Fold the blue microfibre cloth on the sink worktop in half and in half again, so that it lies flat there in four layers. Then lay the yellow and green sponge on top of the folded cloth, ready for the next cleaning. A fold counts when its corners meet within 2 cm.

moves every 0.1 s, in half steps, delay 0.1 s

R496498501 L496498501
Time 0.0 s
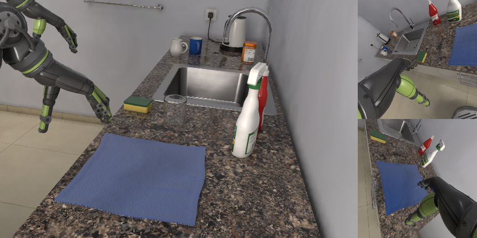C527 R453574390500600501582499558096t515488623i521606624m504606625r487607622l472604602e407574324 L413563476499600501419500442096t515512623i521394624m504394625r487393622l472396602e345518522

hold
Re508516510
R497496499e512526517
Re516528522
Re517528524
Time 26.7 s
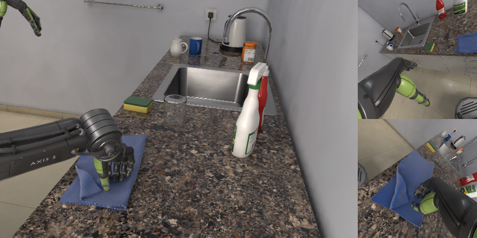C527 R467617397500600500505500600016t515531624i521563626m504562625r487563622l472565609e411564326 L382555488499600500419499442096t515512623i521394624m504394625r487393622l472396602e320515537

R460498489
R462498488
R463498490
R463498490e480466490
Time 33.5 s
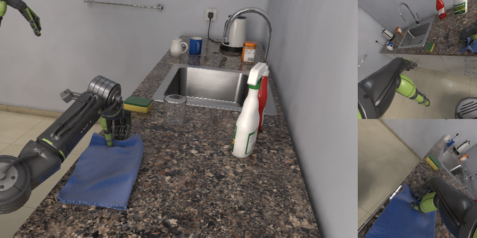C527 R459619450500600500504500600007t515531626i522554627m504554626r487550622l472555609e426596364 L382555488499600500419500442096t515512623i521394624m504394625r487393622l472396602e320515537

R497498499t500507498i499496499m500495499
R497496499t502524493i499488496m500495497
R497494499t504538484i498480491m501492494
R497492499t507548475i497475487m501488492
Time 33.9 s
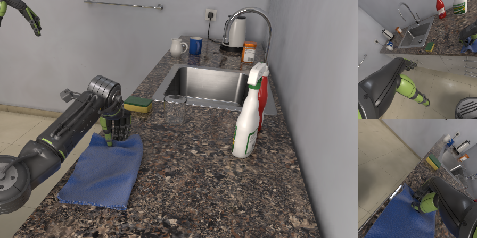C527 R459619450500600500504500600005t514532626i521552626m504551627r488548622l472549609e426595364 L382555488499600500419500442096t515512623i521394624m504394625r487393622l472396602e320515537

R497486499
R499474496
R499462490i497473487
R497452480t506544475
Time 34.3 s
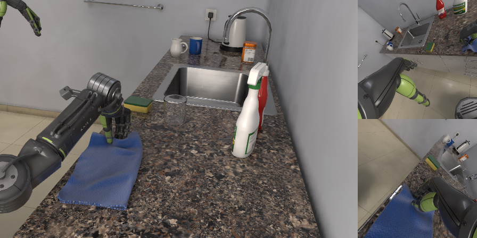C527 R459616449500600500504500600001t515536625i522553626m501551625r488547622l472549609e426594363 L382555487499600500419499442096t515512623i521394624m504394625r487393622l472396602e320515537

R496448470
R496446459t506546475i497472486m504487494
R494444453
R495446451
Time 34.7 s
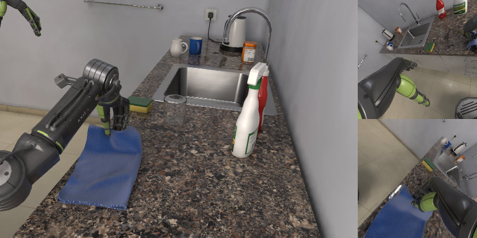C527 R459606443500600500504500600001t515536625i521553626m501551625r488547622l472549609e427590359 L382555487499600500419499442096t515512623i521394624m504394625r487393622l472396602e320515537

R495450449m504486493
R495458444t506547474
R494468441
R493488439
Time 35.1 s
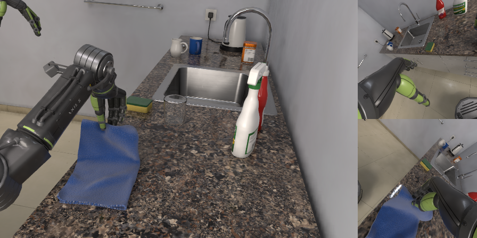C527 R458596431500600501505499600001t515536625i522553626m503551627r488547622l472549609e426584351 L382555487499600500419499442096t515512623i521394624m504394625r487393622l472396602e320515537

R494508441
R495526443
R494536447498500501500
R494542453
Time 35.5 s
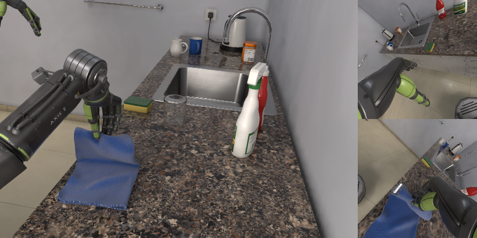C527 R457597418500600501505499600001t515536626i522553626m503552627r488547622l472549609e419580338 L382555487499600500419499442096t515512623i521394624m504394625r487393622l472396602e320515537

R496544457
R496542463m502485492
R495536472
R497520484t506546474
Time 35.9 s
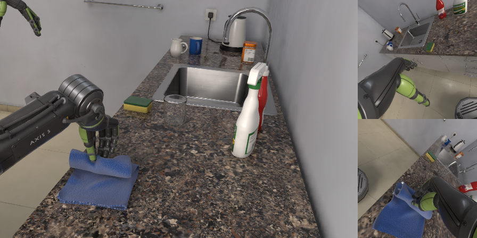C527 R457607408500600500505500600001t515536626i522553626m504552627r488547622l472549609e412574328 L382555487499600500419499442096t515512623i521394624m504394625r487393622l472396602e320515537

hold
hold
R496498501
hold
hold
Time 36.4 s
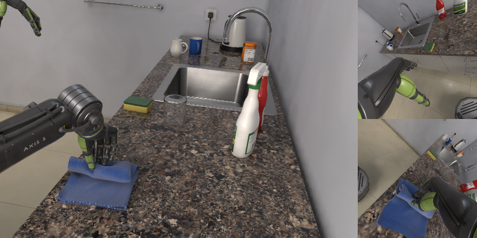C527 R457610407500600500505500600001t516536626i522553626m505552627r488547622l472549609e410571326 L382555488499600500419499442096t515512623i521394624m504394625r487393622l472396602e320515537

Rt505545476i496473487m500485492
Rt503530486i498486494m499494495r499506501l499506501
Rt500506496i499502498m500507497r499513500l499515501
Rt500492499i499511499m501511498r500516501l499518501
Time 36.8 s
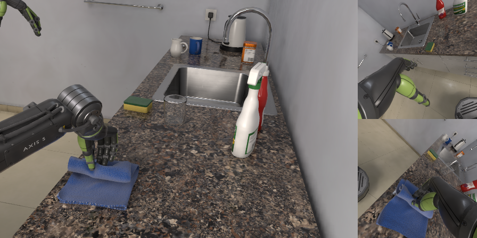C527 R457610406500600500505500600002t515537625i522555627m503553627r487551622l471553610e410571326 L382555487499600500419500442096t515512623i521394624m504394625r487393622l472396602e320515537

Rt500490499i499515499m501513499r501510499l501510499
Rt500489500i499511499m500511500r500508499l501505499
Rt500495500i500504499m500504500l501503499
Rt500499500i500498499r500503500
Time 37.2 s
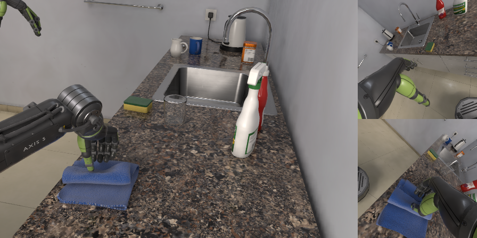C527 R457610406500600500505500600027t515526624i521569625m504568625r488565621l472567610e410571326 L382555487499600500419500442096t515512623i521394624m504394625r487393622l472396602e320515537

R497498497t500501500i500497500m500498500
R496504482e490486489
R496506472e481492483
R495506468e478518486
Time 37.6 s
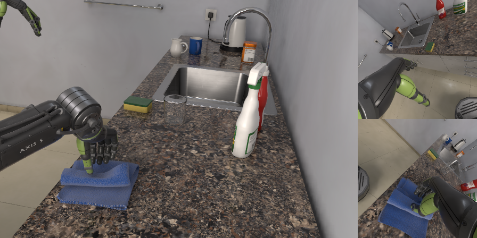C527 R457611404500600500505500600025t515527624i521566625m504567625r488567621l472569609e409570325 L382555488499600500419499442096t515512623i521394624m504394625r487393622l472396602e320515537

R496506465e478538491
R496506459e476544493
R496504457
R495502455
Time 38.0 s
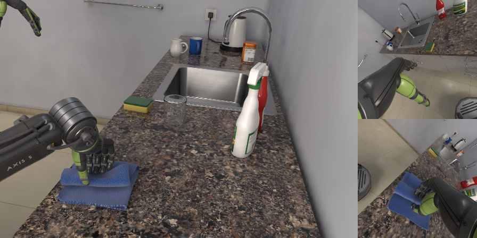C527 R456612396500600500505500600024t515527624i521566625m504566625r488567621l472569609e404576323 L382555487499600500419499442096t515512623i521394624m504394625r487393622l472396602e320515537

R495502455
R497500455
R497498455
R496492457
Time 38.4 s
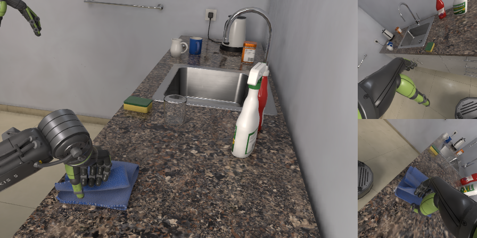C527 R456613385500600500505500600024t515527624i521566625m504566625r488567621l472569609e399584322 L382555487499600500419500442096t515512623i521394624m504394625r487393622l472396602e320515537

R496484459
R497466467
R496460478
R497472491
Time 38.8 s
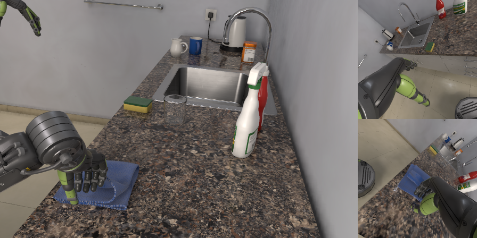C527 R455609377500600501505499600024t515527624i521566625m504566625r488567621l472569609e396587321 L382555487499600500419500442096t515512623i521394624m504394625r487393622l472396602e320515537

hold
hold
hold
hold
hold
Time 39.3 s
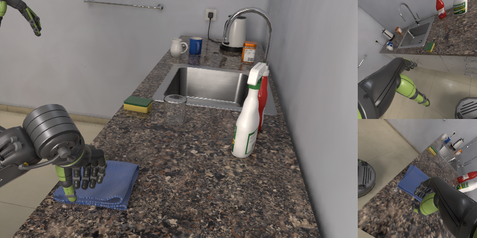C527 R455607376500600500505500600024t515527624i521566625m504566625r488567621l472569609e396586321 L382555487499600500419500442096t515512623i521394624m504394625r487393622l472396602e320515537

R499498503
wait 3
R497498499
Re504520511
Re507534521
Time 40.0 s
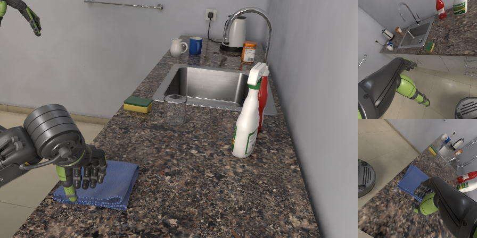C527 R456607377500600500505500600024t515527624i521566625m504566625r488567621l472569609e396586321 L382555487499600500419500442096t515512623i521394624m504394625r487393622l472396602e320515537

R498496501e509536525
Re509534525
R500494511t500490500i500511500m500511500r500511500l500511500e512526523
R500484536499502498500t500478500i500523500m500521500r500518501l499522500
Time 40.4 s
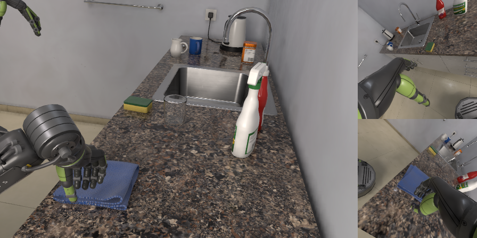C527 R456607376500600500505500600024t515527624i521566625m504566625r488567621l472569609e398593326 L382555487499600500419500442096t515512623i521394624m504394625r487393622l472396602e320515537

R502476559t500471500i500529500m500528500r500524501l500526496
R504476577501502497500m500521500r500519500
R504478590501504497500i500510500r500514499l501508497
R505482598503506497500t500496500r500507499
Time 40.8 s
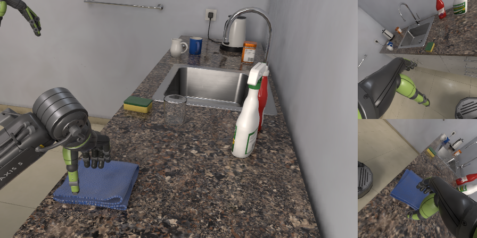C527 R457603388501600500506500600081t515499625i521595625m504595625r488592623l472594608e404591329 L382555487499600500419500442096t515512623i521394624m504394625r487393622l472396602e320515537

R506484602503506497500e549472530
R507486604504504499500e552490545
R507488606503506497500e552512564
R506490608503506497500
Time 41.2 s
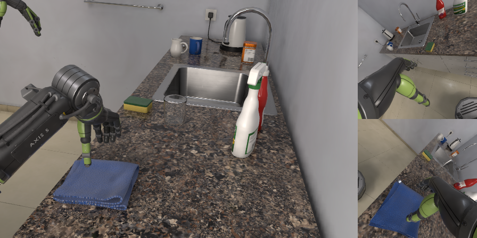C527 R459600409502600500509499600088t515495624i521599626m504598625r488599622l472599605e414585335 L382555487499600500419500442096t515512623i521394624m504394625r487393622l472396602e320515537

R506492608503504497500
R505492606503504497500
R505492606503506497500
R505494606503506497500
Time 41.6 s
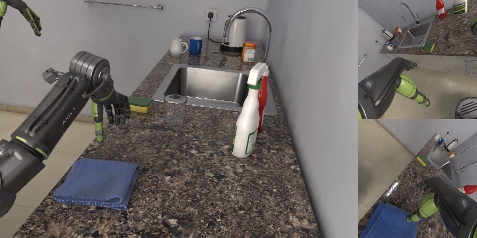C527 R461599433504600501513498599088t515495624i521598626m504598625r488599622l472599605e425590353 L382555488499600500419500442096t515512623i521394624m504394625r487393622l472396602e320515537

R505496604503506497500
R505496604503506497500
R507498606503504497500
R507498606502504495500
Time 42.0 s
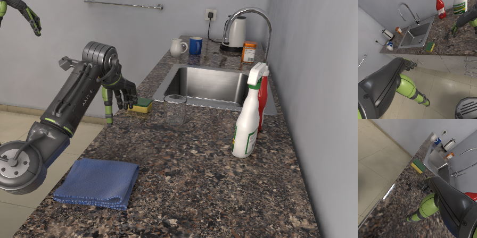C527 R463598456505600502518497598088t515495624i521598626m504598625r488599622l472599605e431591374 L382555488499600500419500442096t515512623i521394624m504394625r487393622l472396602e320515537

R507500604502506495500
R507500604503506497500
R507500604503504497500
R507502604503504497500
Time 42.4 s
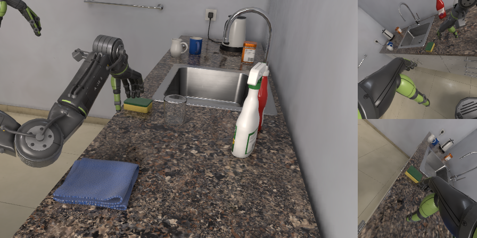C527 R465598479507600503521496598088t515495624i521598626m504598625r488599622l472599605e432589394 L382555488499600500419500442096t515512623i521394624m504394625r487393622l472396602e320515537

R507504604503506497500
R507504599503506497500
R507506593503504497500
R505506581501504497500
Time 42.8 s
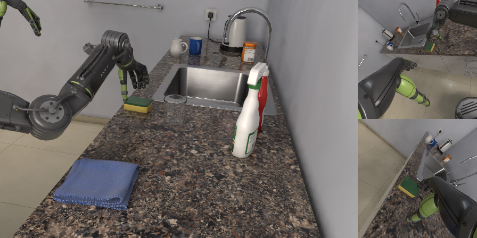C527 R467599502509600504525494597088t515495624i521598626m504598625r488599622l472599605e429584413 L382555488499600500419500442096t515512623i521394624m504394625r487393622l472396602e320515537

R505506568501504497500
R505504557
R504504541
R502502518
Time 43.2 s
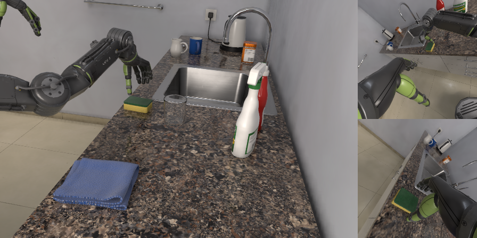C527 R468601518510599503527494596088t515495624i521598626m504598625r488599622l472599605e424576428 L382555488499600500419500442096t515512623i521394624m504394625r487393622l472396602e320515537

hold
hold
hold
hold
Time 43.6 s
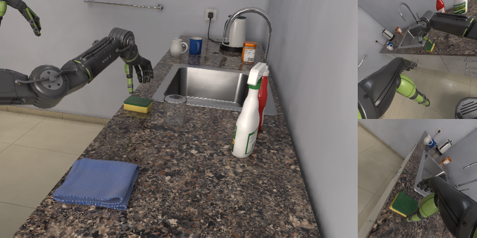C527 R469601521510599504527493596088t515495624i521598626m504598625r488599622l472599605e422574431 L382555488499600500419500442096t515512623i521394624m504394625r487393622l472396602e320515537

R497498497
R498498494
hold
hold
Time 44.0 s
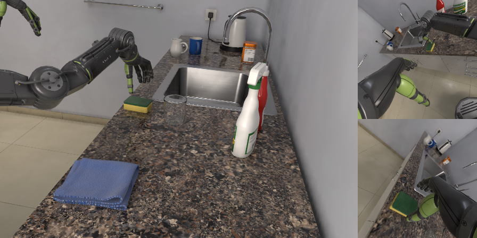C527 R469601520511599504527493596088t515495624i521598626m504598625r488599622l472599605e423574431 L382555488499600500419500442096t515512623i521394624m504394625r487393622l472396602e320515537

hold
R497530499494500496500
R496560499488502491500
R494568500488502491500
R496556499491500493500
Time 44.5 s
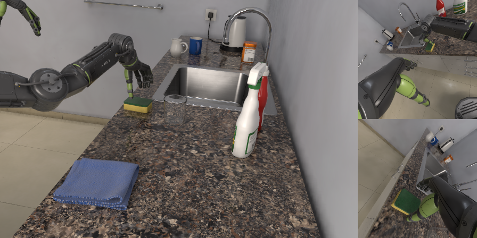C527 R469608520513599500527497596088t515495624i521598626m504598625r488599622l472599605e422576432 L382555488499600500419500442096t515512623i521394624m504394625r487393622l472396602e320515537

R497544499494500496500
R497530497
R497514497
R499504496
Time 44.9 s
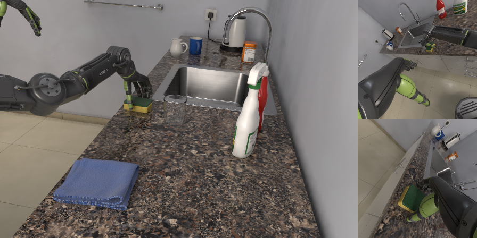C527 R468618520517598495527500596088t515495624i521598626m504598625r488599622l472599605e419580433 L382555488499600500419499442096t515512623i521394624m504394625r487393622l472396602e320515537

hold
Rt500506500i500495500m500494500r500494500l500498501
Rt500512500i500489500m500488500r500488500l500493503
Rt500511500i500490500m500488500r500488500
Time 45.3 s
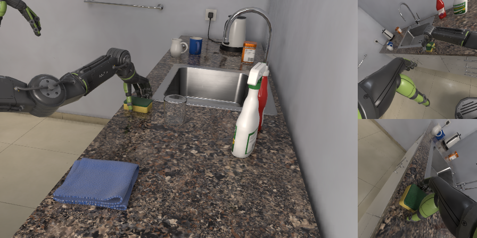C527 R468619520517598495527500596081t515499625i521595626m504595625r488595622l472598606e419580433 L382555488499600500419500442096t515512623i521394624m504394625r487393622l472396602e320515537

Rt500510500i500490500m500494500r500495500l500493503
Rt500503500i500497500m500495500r500495500l500492501
Rt500503500i500497500
Rt500503500i500497500
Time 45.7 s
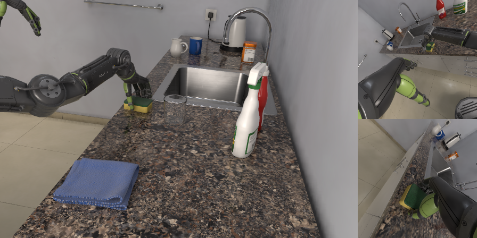C527 R468619520517598495527500596062t515508625i521585626m504585625r488585622l472586609e419580433 L382555488499600500419500442096t515512623i521394624m504394625r487393622l472396602e320515537

Rt500499500i500501500m500499500r500496500l500497500
Rt501515498i500493499m500495499r500496500l500496500
Rt502532494i500485498m500491498r500496500
Rt503540490i500479497m500488498r500496500l500497500
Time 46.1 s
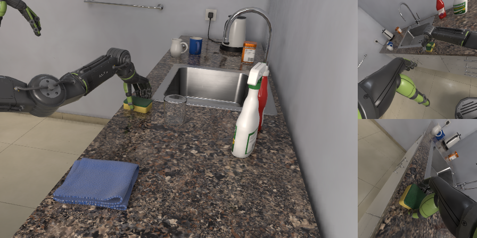C527 R468619520517598495527500596053t516513624i521581625m504582625r488581622l472582609e419580433 L382555488499600500419500442096t515512623i521394624m504394625r487393622l472396602e320515537

Rt501528493m500488498r500492500l500494500
Rt500513497i500488498m500490499r500489500l500491500
Rt499503500i500493499m500492500r500489500l500491500
Rt498501501i500495500r500491500l500493500
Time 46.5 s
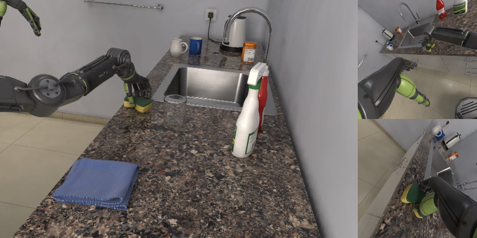C527 R468619520517598495527500596028t517529622i521572625m504573624r487575622l472574609e419580433 L382555488499600500419500442096t515512623i521394624m504394625r487393622l472396602e320515537

Rt498501500i500496500m500496500r500493499
R499492498t498502500i500497500
R499480498t499503500r500495499l500499500
R497466497t499504500i500498500m500498500
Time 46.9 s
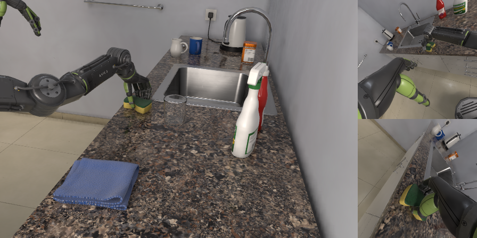C527 R469618520517598495527500596037t516520625i521572625m504571625r487570622l472568609e419580433 L382555488499600500419500442096t515512623i521394624m504394625r487393622l472396602e320515537

R497452497t499505499
R499440496t499506499i500498500
R499432498t499506499
R499438498
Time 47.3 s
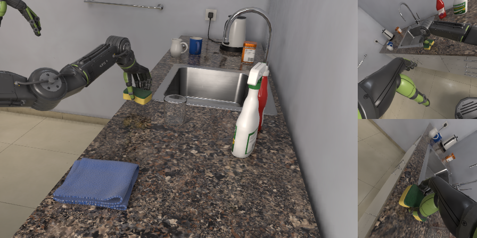C527 R468608520517598495527500596042t516516625i521574626m504572626r487569622l472568609e420576433 L382555488499600500419500442096t515512623i521394624m504394625r487393622l472396602e320515537

R497462499
Rt499507499
hold
R499498496
Ri500498500
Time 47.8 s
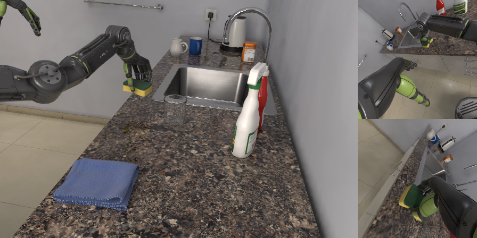C527 R468601520517598495527500596043t516515625i521574626m504572626r487568622l472568609e421571434 L382555488499600500419500442096t515512623i521394624m504394625r487393622l472396602e320515537

R497494486
R494484458500498500500
R493478426500496500500e539534429
R492480403500494500500 L499498496502500499500
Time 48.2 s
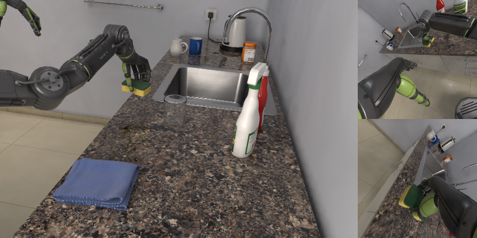C527 R468599515517598495526500596043t516515625i521574626m504572626r487568622l472568609e423574430 L381555488499600500419499442096t515512623i521394624m504394625r487393622l472396602e320515537

R489484391500492500500
R488488388501492502500
R487492386499494503500 L499498498
R487496386498494501500
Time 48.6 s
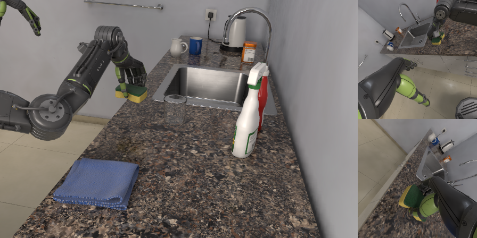C527 R466597492518598497521499598043t516515625i521574626m504572626r487568622l472568609e431583409 L382555488500600501419500442096t515512623i521394624m504394625r487393622l472396602e320515537

R488496388498492501500
R488498388499492503500
R487500386499492503500
R487500386498492501500
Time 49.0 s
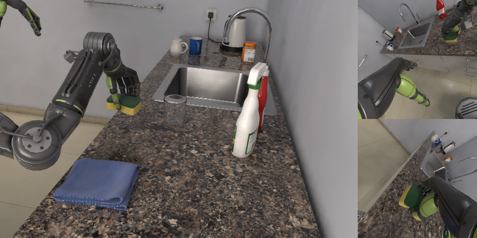C527 R464597468518598498516500599043t516515625i521574626m504572626r487568622l472568609e433589388 L382555488500600501419500442096t515512623i521394624m504394625r487393622l472396602e320515537

R488500388498494501500
R488502388500494500500
R488506388501492502500
R488508388499492503500
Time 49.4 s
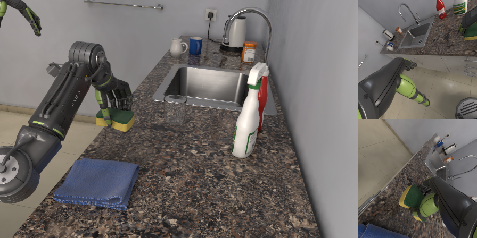C527 R461598443518598499511499599043t516515625i521574626m504572626r487568622l472568609e429590365 L382555488499600501419500442096t515512623i521394624m504394625r487393622l472396602e320515537

R489510389498494501500
R488512394498494501500
R488516400498494501500
R488520417e444460418
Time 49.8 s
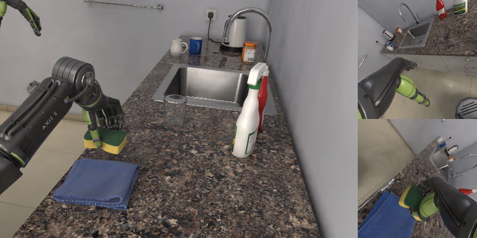C527 R459601420518598499506500600043t516515625i521574626m504572626r487568622l472568609e419585340 L382555487499600501419500442096t515512623i521394624m504394625r487393622l472396602e320515537

R489524434e451498451
R493534450e460530476
R496542463
R496538478
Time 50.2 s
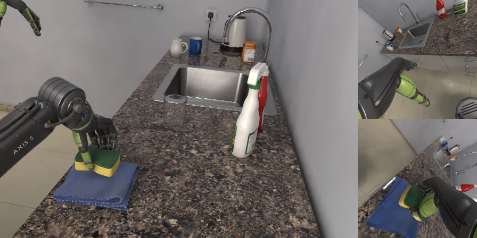C527 R458608406518598500505499600043t516515625i521574626m504572626r487568622l472568609e408584328 L382555488499600501419500442096t515512623i521394624m504394625r487393622l472396602e320515537

R495530491t499507499
R496516499500498500500t499502500i500502500m500503500r500503501l500504501
Rt499492500i500512500m500514500r500515501l500516501
Rt499486500i500519500m500519500r501522500l499523499
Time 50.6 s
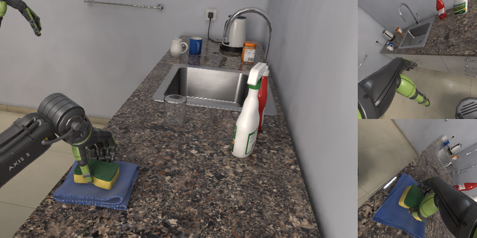C527 R458613404517598500504500600048t516512625i521577626m504575626r487572623l472571610e404589327 L382555487499600501419500442096t515512623i521394624m504394625r487393622l472396602e320515537

Rt499487499i500517499m500519499r501518499l500521497
Ri500509499m500511499r501514498l501511497
Rr500507499l501505498
Rt500499500r500503499
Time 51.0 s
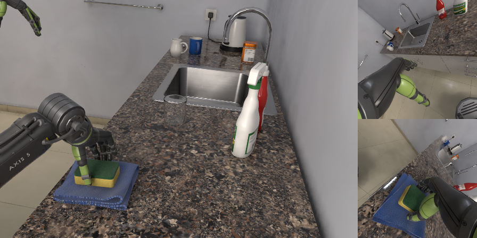C527 R458613404517598500504500600082t515499624i521595625m504595625r488595622l472594607e404589327 L382555487499600501419500442096t515512623i521394624m504394625r487393622l472396602e320515537

hold
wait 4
R497496503
hold
hold
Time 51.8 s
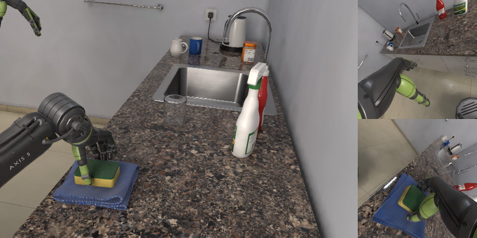C527 R458613404517598500504500600083t515498624i521595625m504596625r488596621l472596606e404589327 L382555487499600501419500442096t515512623i521394624m504394625r487393622l472396602e320515537

hold
R496478501t500497500i500503500m500503500r500503500l500503499
R496456501
R494436500
R487426500
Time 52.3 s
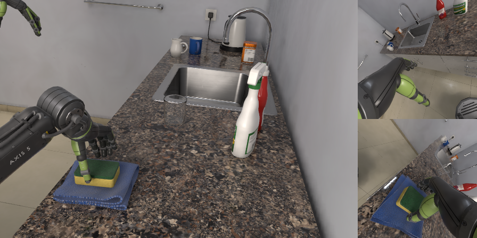C527 R458609404517598499504500600087t515496624i521598625m504598625r488598621l472597606e405586327 L382555487499600501419500442096t515512623i521394624m504394625r487393622l472396602e320515537

R480414497
R473408495
R465410495
R460420495
